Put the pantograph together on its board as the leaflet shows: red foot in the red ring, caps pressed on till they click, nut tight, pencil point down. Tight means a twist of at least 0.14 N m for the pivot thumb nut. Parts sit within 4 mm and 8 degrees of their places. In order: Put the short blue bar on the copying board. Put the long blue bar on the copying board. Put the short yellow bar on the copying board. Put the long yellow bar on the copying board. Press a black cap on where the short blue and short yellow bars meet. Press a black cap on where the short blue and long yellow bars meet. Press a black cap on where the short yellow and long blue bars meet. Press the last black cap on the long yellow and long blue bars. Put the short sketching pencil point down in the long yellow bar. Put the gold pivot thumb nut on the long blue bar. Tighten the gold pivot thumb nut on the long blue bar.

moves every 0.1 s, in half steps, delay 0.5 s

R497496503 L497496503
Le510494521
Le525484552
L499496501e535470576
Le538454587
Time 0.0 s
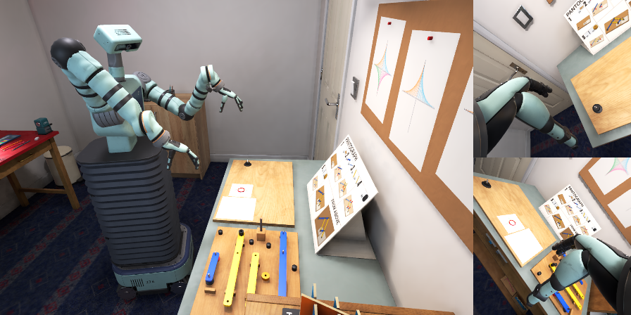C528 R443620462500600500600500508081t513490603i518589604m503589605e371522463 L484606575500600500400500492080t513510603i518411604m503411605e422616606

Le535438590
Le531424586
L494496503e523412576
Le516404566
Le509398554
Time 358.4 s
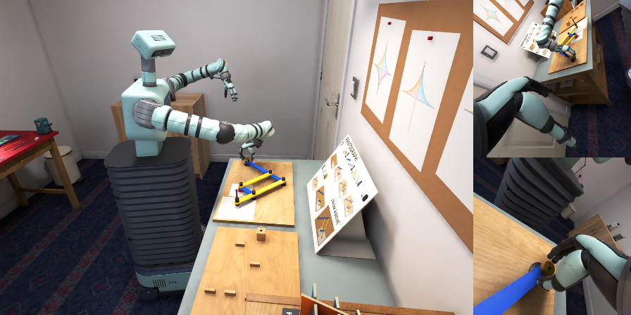C528 R502671567500600500411500546037t513514604i517564605m504564605e477608508 L481616666500600501443500582080t513510603i518411604m503410605e401593701

Rt500505500i500495500m500496500
Rt500504500i500495500m500496500
Rt500504500i500495500m500496500
Rt500504500i500495500m500496500
Rt500504500i500495500m500496500
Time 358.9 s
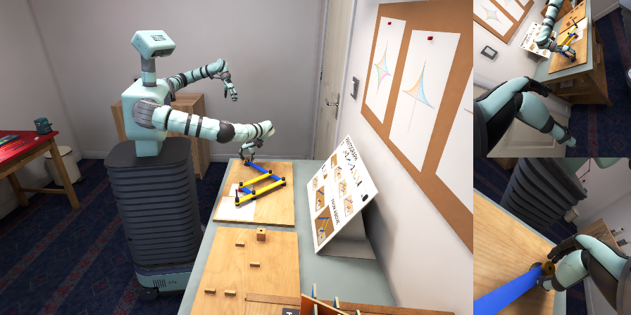C528 R502672567500600500410500543035t513515604i517563605m504563605e477608509 L481616666500600501443500582080t513510603i518411604m503410605e401593701

Rt500504500i500497500m500496500
Rt500503499i500498499m499500500
Rt500509497i500494498m500498499
Rt501515495i500491497m500496498
Rt501515495i500490497m500495498
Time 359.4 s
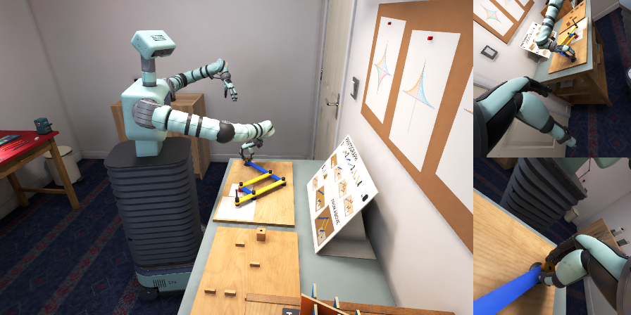C528 R502672567500600500410500543020t513522605i517555605m504556605e477608509 L481616666500600501443500582080t513510603i518411604m503410605e401593701

Rt501515496i499490497m500494498
R497496500500508500500
R499496499500524500500
R499496499500534500500t501515495
R499498501500536500500
R499498501501536499500
R497496500501538499500
R499496501500538500500
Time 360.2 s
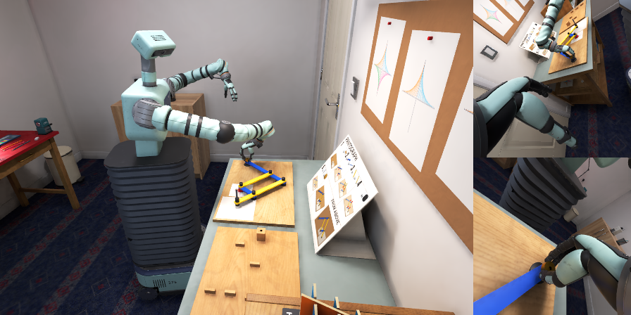C528 R502672567500600500411500546016t513525604i518552605m503555605e477608508 L481616666500600501443500582080t513510603i518411604m503410605e401593701

R499498501500538500500e498494470
R499498501501536499500
R499496501503536500500
R499498501501538501500
R499498501500538500500
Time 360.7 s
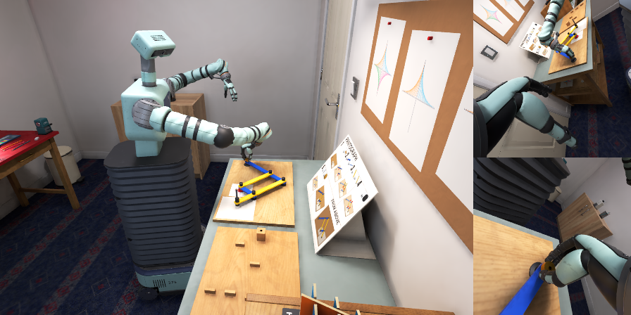C528 R502672567500600500431500573016t514525604i517552605m503555605e476609498 L481616666500600501443500582080t513510603i518411604m503410605e401593701

R500498500500536500500t498516495
R500498500500536500500
R500498500501536499500
R500498500501538499500e501478487
R501498499500538500500
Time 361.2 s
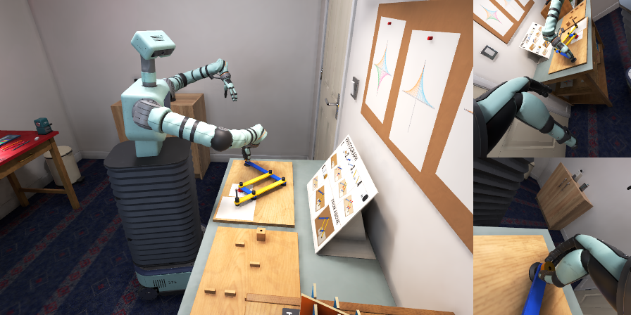C528 R502672568500600500465500594016t514524604i517552605m503554605e475607488 L481616666500600501443500582080t513510603i518411604m503410605e401593701

R501498499500536500500
R501498499500536500500
R501496499500538500500
R501496499500538500500
R501498499499538499500
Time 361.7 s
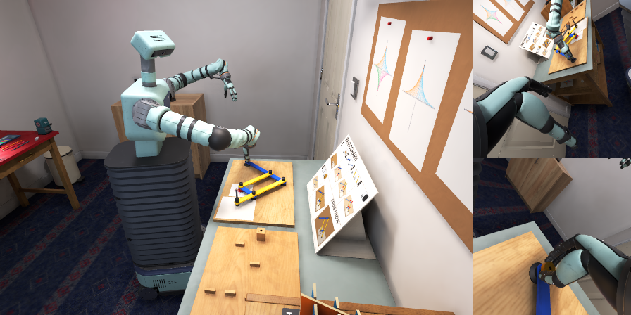C528 R501672568500600500500500600016t513524604i517552605m503554605e475601483 L480616666500600501443500582080t513510603i518411604m503410605e402593701

R503498497499538499500
R503496497500536500500
R503496497501538499500
R503498497500538497500
R503498497499538499500
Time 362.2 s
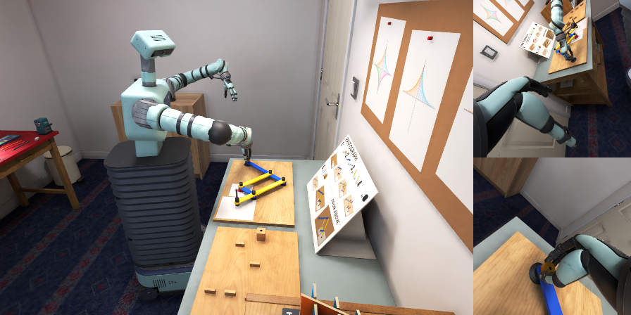C528 R502672569500600500531500595016t513524604i517552605m503554605e475598482 L481616666500600501443500582080t513510603i518411604m503410605e402593701

R504498496499538499500
R503498497499536499500
R501498496499536499500
R503498494499538499500
R503496494499538499500
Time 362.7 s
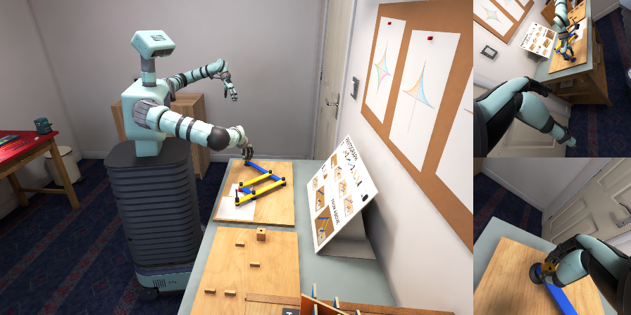C528 R502672569500600500562500578016t513524604i517552605m503554605e473604481 L481616666500600501443500582080t513510603i518411604m503410605e402593701

R503496494499538499500
R503498494499538499500
R503498494499538499500e505508527
R503498494499536499500
R501498493497536500500
